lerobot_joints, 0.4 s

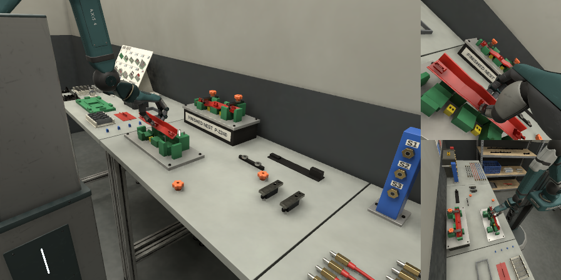R joints 97 32 140 -43 -1, 19 -460 97, -4 -25 -97, -10 -96 25, 18, tips 16 32 123, 21 64 124, 4 67 124. Torso joints 736. Base. Camera -753 70 445, 62 -66 -42, -72 -69 3
{"j1.pos": 96.9, "j2.pos": 32.0, "j3.pos": 139.8, "j4.pos": -43.3, "j5.pos": -1.1, "grip.pos": 19, "thumb_x.pos": 15.8, "thumb_y.pos": 32.5, "thumb_z.pos": 122.7, "index_x.pos": 20.8, "index_y.pos": 64.5, "index_z.pos": 123.9, "middle_x.pos": 4.2, "middle_y.pos": 66.5, "middle_z.pos": 123.7, "t1.pos": 735.9, "forward.pos": 0.0, "left.pos": 0.0, "turn_left.pos": 0.0}

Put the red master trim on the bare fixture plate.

{"j1.pos": 97.0, "j2.pos": 36.4, "j3.pos": 138.8, "j4.pos": -46.8, "j5.pos": -1.1, "grip.pos": 3, "thumb_x.pos": 16.6, "thumb_y.pos": 40.4, "thumb_z.pos": 121.1, "index_x.pos": 20.8, "index_y.pos": 58.6, "index_z.pos": 123.1, "middle_x.pos": 4.2, "middle_y.pos": 62.9, "middle_z.pos": 123.9, "t1.pos": 736.0, "forward.pos": 0.1, "left.pos": 0.0, "turn_left.pos": 0.0}
